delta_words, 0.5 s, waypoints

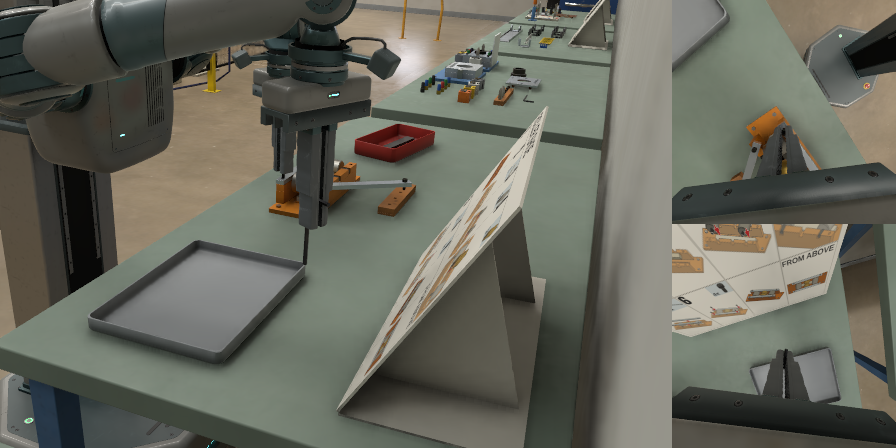R -12 312 753, 0 100 0, -71 0 -71, 4. L -76 388 1171, 0 100 0, -67 0 74, 8. Base. Camera 467, 2 39 92, 100 -5 0

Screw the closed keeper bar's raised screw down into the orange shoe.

R right 0 tipaway 0 close 4 L down 9 near 1 close 8 B500500500
